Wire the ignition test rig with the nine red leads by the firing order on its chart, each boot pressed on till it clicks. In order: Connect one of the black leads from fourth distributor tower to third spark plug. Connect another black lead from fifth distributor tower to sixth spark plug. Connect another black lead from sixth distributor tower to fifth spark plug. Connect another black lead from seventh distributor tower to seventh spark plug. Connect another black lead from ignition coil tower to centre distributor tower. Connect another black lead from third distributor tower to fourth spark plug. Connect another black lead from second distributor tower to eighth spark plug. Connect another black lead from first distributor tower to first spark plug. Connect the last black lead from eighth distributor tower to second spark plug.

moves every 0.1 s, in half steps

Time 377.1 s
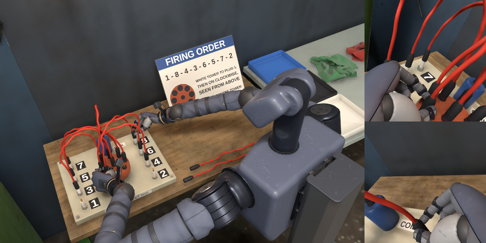C544 R431775524431557455448504586002t517535624i516559625m506545562r490544556l478542551e553725513 L409768468500554584600504497002t518463622i517438626m507455562r490457555l478458551e435722351

L501508498
L500504500
L500504500
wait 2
R497506498t503523491i504478490 L501504498t502480492i503525490
R500504500t500499500i500499500 L501502496t501500500i500501500
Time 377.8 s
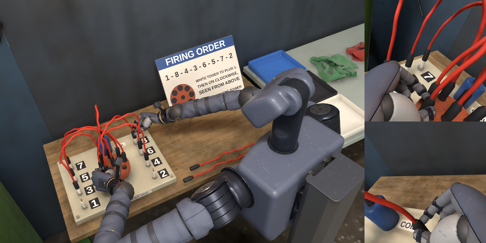C544 R431775524431557455448504585002t517535624i516559625m506545562r490544556l478542551e553725513 L409768468501555584600503497002t516463623i516438626m507455562r490457555l478458551e435722350

R511496505t500499500i500502500 L502496487t500501500i500498500
R527490510501500496500t500498500i500503500 L505488477496502499500t500502500i500497500
R551482517504500493500t500497500i500504500 L513472473490504501500t500503499i500497499
R572480521509502489500t500491500i500508500m500500502r500499502l500499501e569486541 L522462474486508500500t500508501i500495500m500501503r500501502l500501501
R591488522512504482500t499493500i500505500m500499507r500498505l501497503 L533460483478514500500t499508501m500501506r500502506l501503503
